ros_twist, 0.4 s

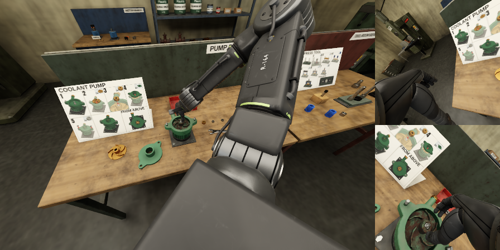R 387 -427 153, 0 0 -100, 83 -56 0, 40, tips 12 13 105, 20 66 105, 6 65 105, -8 34 56, -18 32 50. L 559 103 305, 0 0 -100, -100 0 0, 81, tips 13 10 103, 18 -89 104, 3 -90 105, -11 -90 102, -24 -88 86. Base. Head -56 48. Camera 98 -66 599, 38 -56 -74, -83 -56 0

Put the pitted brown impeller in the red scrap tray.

right_twist: {linear: {x: 0.005, y: -0.006, z: -0.064}, angular: {x: 0.00, y: 0.00, z: 0.00}}
right_gripper: {position: 0.040}
right_thumb: {thumb_x: 0.000, thumb_y: 0.000, thumb_z: 0.000}
right_index: {index_x: 0.000, index_y: 0.000, index_z: 0.000}
right_middle: {middle_x: 0.000, middle_y: 0.000, middle_z: 0.000}
right_ring: {ring_x: 0.000, ring_y: 0.000, ring_z: 0.000}
right_little: {little_x: 0.000, little_y: 0.000, little_z: 0.000}
left_twist: {linear: {x: 0.000, y: 0.000, z: 0.000}, angular: {x: 0.00, y: 0.00, z: 0.00}}
left_gripper: {position: 0.081}
left_thumb: {thumb_x: 0.000, thumb_y: 0.000, thumb_z: 0.000}
left_index: {index_x: 0.000, index_y: 0.000, index_z: 0.000}
left_middle: {middle_x: 0.000, middle_y: 0.000, middle_z: 0.000}
left_ring: {ring_x: 0.000, ring_y: 0.000, ring_z: 0.000}
left_little: {little_x: 0.000, little_y: 0.000, little_z: 0.000}
cmd_vel: {linear: {x: 0.000, y: 0.000}, angular: {z: 0.000}}
head: {pan: 0.00, tilt: 0.00}
